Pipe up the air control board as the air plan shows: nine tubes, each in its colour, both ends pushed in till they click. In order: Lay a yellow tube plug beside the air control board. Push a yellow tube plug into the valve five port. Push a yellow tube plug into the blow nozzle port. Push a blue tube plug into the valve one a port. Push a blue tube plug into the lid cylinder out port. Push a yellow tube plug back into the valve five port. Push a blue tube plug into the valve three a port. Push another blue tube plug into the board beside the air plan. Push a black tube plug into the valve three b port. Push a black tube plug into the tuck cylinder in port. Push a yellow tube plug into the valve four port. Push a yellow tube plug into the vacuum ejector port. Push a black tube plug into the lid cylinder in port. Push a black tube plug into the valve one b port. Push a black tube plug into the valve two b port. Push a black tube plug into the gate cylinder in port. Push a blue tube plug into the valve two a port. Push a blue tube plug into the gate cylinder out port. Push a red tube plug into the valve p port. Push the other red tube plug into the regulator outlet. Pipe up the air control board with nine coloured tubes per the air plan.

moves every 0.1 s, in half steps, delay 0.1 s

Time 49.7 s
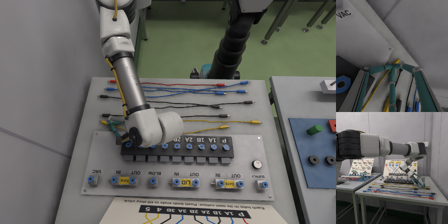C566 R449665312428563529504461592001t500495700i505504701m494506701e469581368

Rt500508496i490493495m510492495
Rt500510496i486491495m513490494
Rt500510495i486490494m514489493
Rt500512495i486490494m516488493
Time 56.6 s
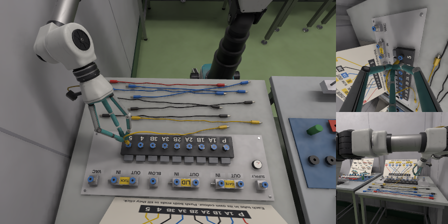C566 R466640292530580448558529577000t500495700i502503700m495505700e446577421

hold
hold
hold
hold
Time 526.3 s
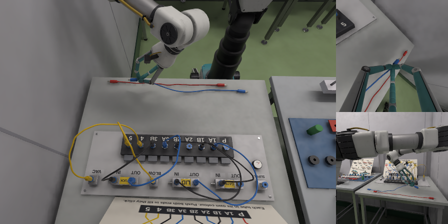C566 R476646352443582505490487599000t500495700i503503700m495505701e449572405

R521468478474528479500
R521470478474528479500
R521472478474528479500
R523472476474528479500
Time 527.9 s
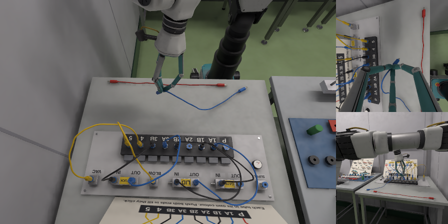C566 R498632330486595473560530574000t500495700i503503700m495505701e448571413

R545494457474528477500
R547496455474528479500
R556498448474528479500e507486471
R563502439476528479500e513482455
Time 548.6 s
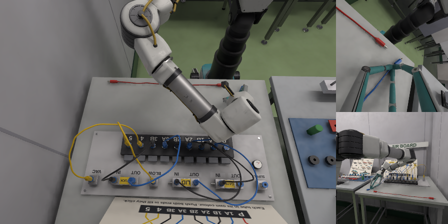C566 R574664345535570562593464489000t500497699i503504701m495504700e484588355

R500468500t500511496i486490493m513490494
R502468498
R502468500
R502470500
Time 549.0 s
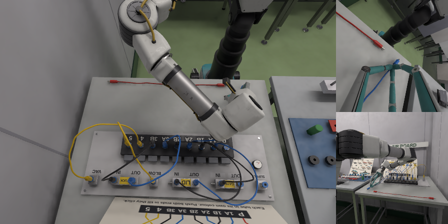C566 R574659344535570562593464489000t500496700i503504701m495504700e484586355

R500478500
hold
hold
R502498502
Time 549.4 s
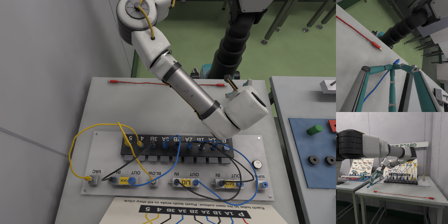C566 R573656344535570562593464489000t500496700i503504701m495504700e483585355

hold
hold
R504484500496500504500
R504470498489500507500
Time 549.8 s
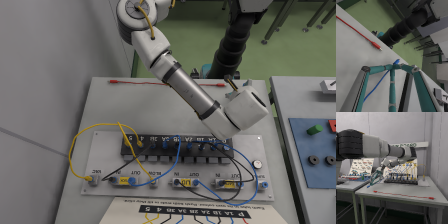C566 R573656344535570562593464489000t500496700i503504701m495504700e484585355

R509448493481500512500
R511434491474502515500
R514422487470502519500
R516416484467502520500
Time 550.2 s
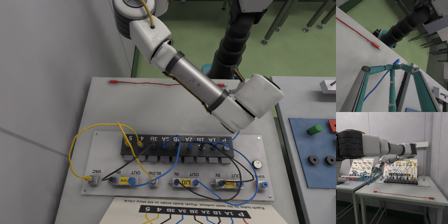C566 R574648342530579554595469492000t500496700i503504701m495504700e483579355

R514416480465500522500
R513422477465500522500
R511428475463500522500
R509432473463502522500
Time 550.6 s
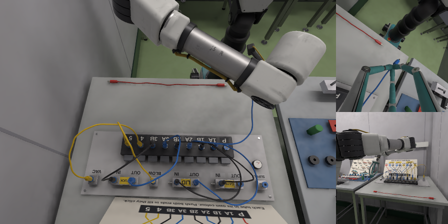C566 R576635336519592534598481497000t500496700i503504701m495504700e486564353

R509434471463502522500e524424499
R508436469465502522500
R508438469465500522500
R506438468463500522500
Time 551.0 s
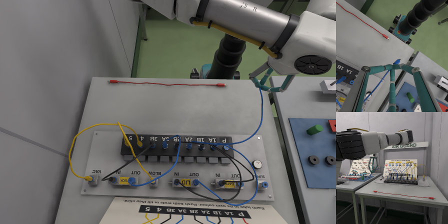C566 R576625330507599514600493499000t500496700i503504701m495505700e491551353

R506442464463500522500
R504446462463502522500
R505450458463502522500
R505454456463502522500
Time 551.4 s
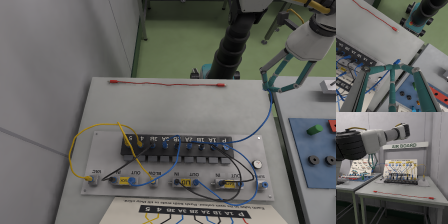C566 R576616322495600493600505499000t500496700i503504701m495505700e497541353

R505460456463500522500
R503466454463500522500
R500472448465500520500
R499476439470502519500
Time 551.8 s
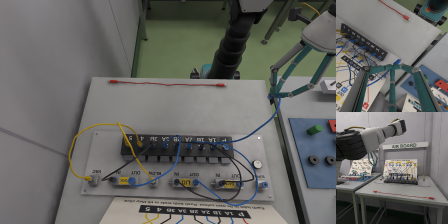C566 R575610312483595473598517496000t500496700i503504701m495505700e504533353

R496480431472502517500e530476499
R491484424474502515500e529482497
R486486416474500515500e523488497
R482488413474500515500e521494494
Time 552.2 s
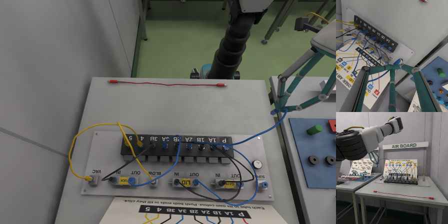C566 R574607301475588461597524492000t500496700i503504701m495505700e509530353

R478492413474500515500
R476496415476500513500t500513495i485489492m515490493
R469502420t500512496i486490493m514490494
R461512423491500505500
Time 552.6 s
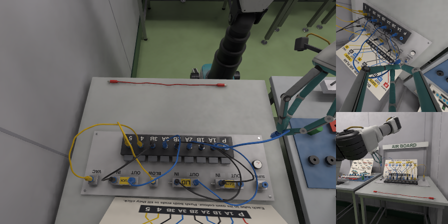C566 R569605285468580449595530489000t500496700i503504701m495505700e512529352

R454528428
R453538434
R462546447
R468548462
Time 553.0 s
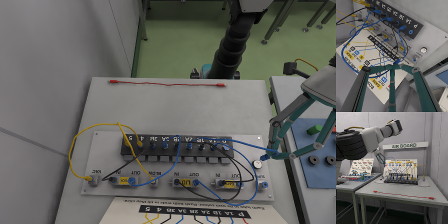C566 R562610273467579448594532488000t500496700i503504701m495504701e511534350

R478544477e489524493
R487536486e493518495
R494520495
hold
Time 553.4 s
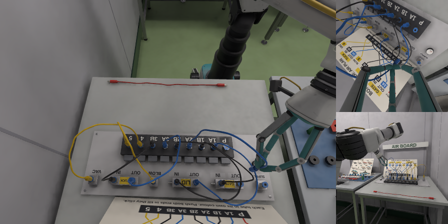C566 R558618268467578448594531488000t500496700i502504701m495504701e509538348

hold
hold
hold
hold
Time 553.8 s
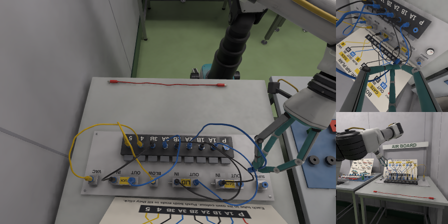C566 R558618268467578447594531488000t500496700i502504701m495504701e509538348

hold
R502498502
hold
hold
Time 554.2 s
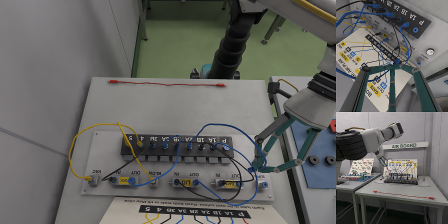C566 R558618268467578447594531488000t500496700i502504701m495504701e509538348

hold
R504504502498498500500
R504510504
R504520504496496500500
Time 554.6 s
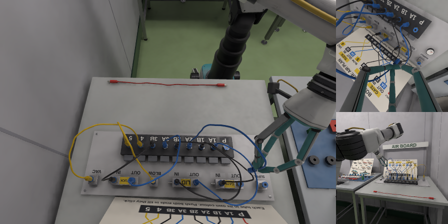C566 R558619268468578447594531488000t500496700i502504701m495504701e509539348

R503526506496496500500
R504532504494494499500
R504534502
R504536500496496500500
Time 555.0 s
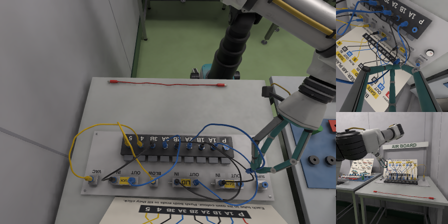C566 R558624268469577444595531490000t500496700i502504701m495504701e508540348

R502536496
R503538494
R503536490
R504536486
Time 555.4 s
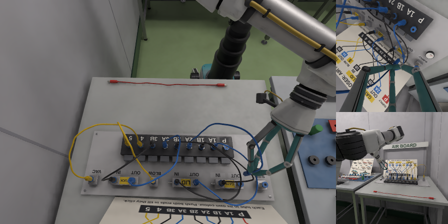C566 R558631267470576443595530491000t500496700i502504701m495504701e508544346

R506534483e514520487
R504528480
R504524480
R504518486
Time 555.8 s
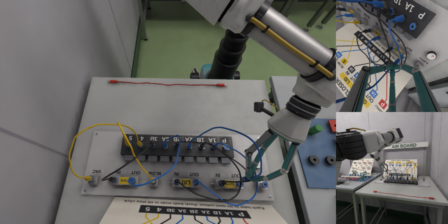C566 R559636264470576443595530491000t500496700i502504701m495504701e510547345

R503512488
hold
hold
hold
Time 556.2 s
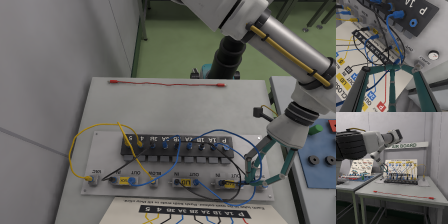C566 R559638262470576443595530491000t500496700i502504701m495504701e511549343

R502498502
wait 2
R502500502
R502502500
R504504500
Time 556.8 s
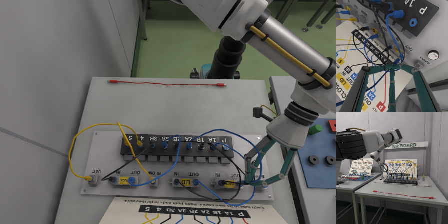C566 R559639262470576443595530491000t500496700i502504701m495504701e511549343

R504504500
R502504502
R502504502
R502504502
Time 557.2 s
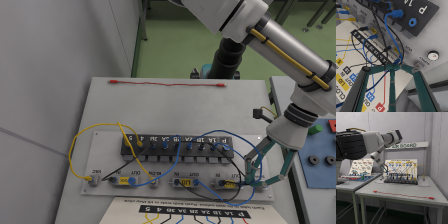C566 R559640261470576443595530491000t500496700i502504701m495504701e512549343

R502504502
R502504502
hold
R502502502
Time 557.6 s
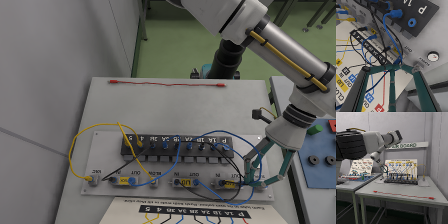C566 R559641261470576443595530491000t500496700i502504701m495504701e512550343

R504502502
R504504502
R502504502
R502506502
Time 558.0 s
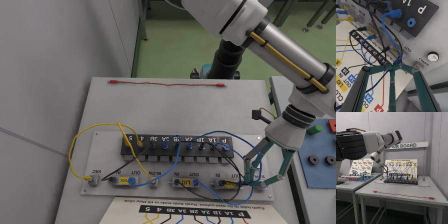C566 R559642262470576443595530491000t500496700i502504701m495504701e512551343

R500506502t500513495i485489493m515490493
R500506502t500515494i482488491m518488491
R500508502t500517493i480486490m520487490
R502496502t500520492i477484488m524485488
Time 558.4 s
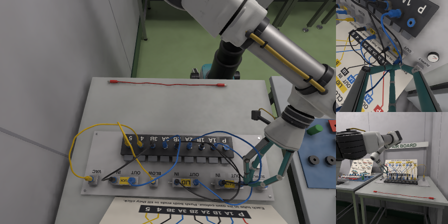C566 R559642261470576443595530491000t500496700i502503700m495504701e512551342

R502496502
hold
Rm523485488
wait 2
Rt500512495i486490493m514491493
R502498502t500512496m514491494
R502500502
R504502502
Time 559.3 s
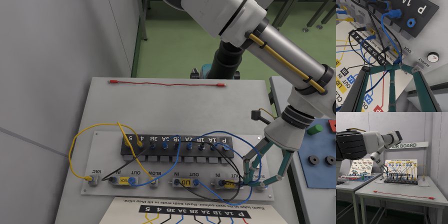C566 R559642261470576443595530491000t500496700i502504701m495504701e512551343

R504504504
R504504504
R502506504t500513495i485489493m515490493
Rt500515494i483488491m518489491
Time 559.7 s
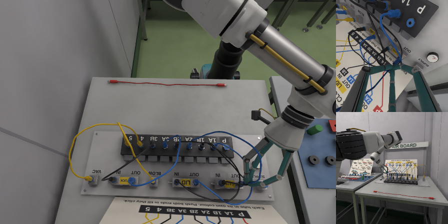C566 R559643262470576443595530491000t500496700i502504701m495504701e512551342

R502508504t500517493i480486490m520487490
R502508504t500519492i478485488m523486488
R502510504t500521491i476484487m525485487
R502510504t500523490i474483485m527484485
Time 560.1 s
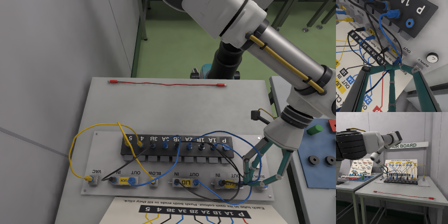C566 R559643262470576442595530491000t500496700i502503700m495504701e512552342

R502510504
R504512504
hold
R504514504
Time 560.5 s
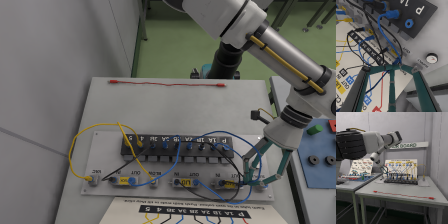C566 R560644262470576442595530490000t500496700i501503700m495504700e512552342

R502514502m527484486
R500516504
R500516504
R498516504
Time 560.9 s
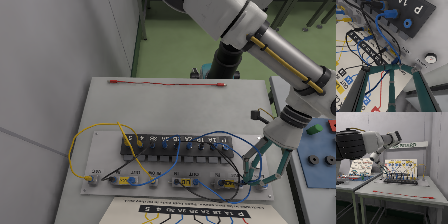C566 R560645262470576442595530491000t500496700i501503700m495504700e513552342

R498514502
R498512502
R498508500
R498508502
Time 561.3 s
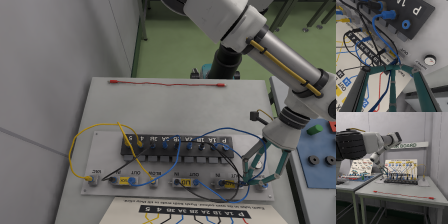C566 R560647263470576443595530491000t500497699i501504700m497505700e513553342

R498508502
hold
hold
R496500498506500497500
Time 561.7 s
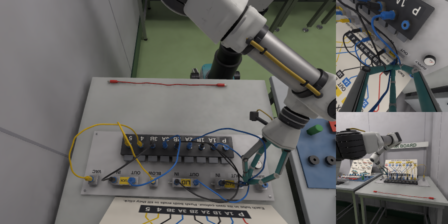C566 R560647263470576442595530491000t500497699i501504700m497505700e513554342

R496490496513500493500t500521491
R497482492519500488500t500514494i483486490m518487490
R495478491524500485500t500500498i498495496m504495496
R491478487526500485500t500491500i508501499m494501499
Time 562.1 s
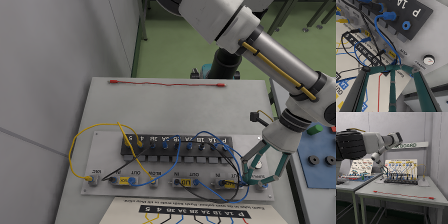C566 R560646262473581448596527493000t500497699i502504700m497504700e511554342

R488482484526500485500t500492501i509502500m493502500
R488490482524500487500i507503501
R490494483519500488500t500498500m496502501
R493496489513500491500m497501501
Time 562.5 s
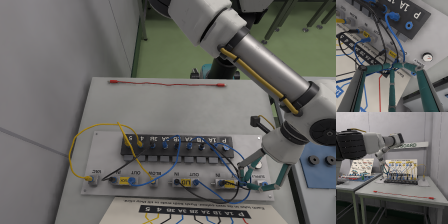C566 R558645260480590461598520496010t500488700i510506700m490506699e508556343

Rm499500500
hold
hold
hold
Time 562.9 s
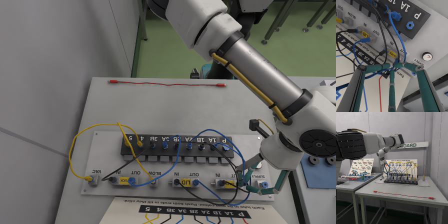C566 R558645260483592465598517497012t500488699i511506700m489506699e508557343

hold
hold
hold
hold
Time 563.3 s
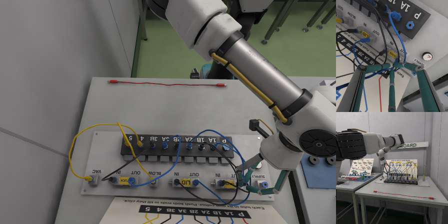C566 R558645259483592465598517497012t500488699i511506700m489506699e508557343

hold
R507496505
R513494508t500502500m502499500
R513494508t500504500m504498500
Rt500504500m504498500
Rt500504500m504498500
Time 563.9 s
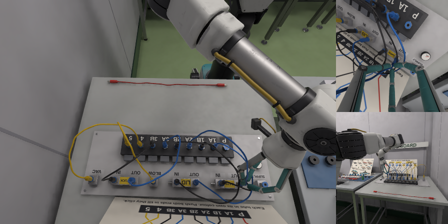C566 R559644260483592465598517497008t500490699i511506700m492505699e508557342

Rt500505500m504497500
Rt500505500m504497500
Rt500506500m505497500
Rt500507499m506496499
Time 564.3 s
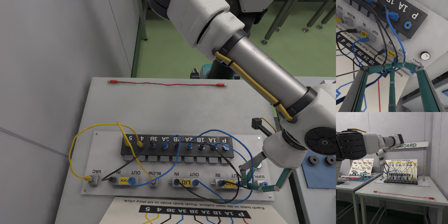C566 R559644260483592465598517497005t500493701i511506700m494505701e508557342

Rt500505498i497498499m505496498
Rt500510495i489494496m512491494
Rt500515493i484490493m518488491
Rt500517493i485491493m521486490
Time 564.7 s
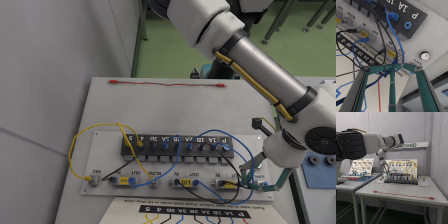C566 R559644260483592465598517497001t500494700i506503698m494505700e508557342

Ri486492494
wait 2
Rt500520492i483491493m523485489
R501500506t500522491i481489491m526483487
Ri480489490m527483486
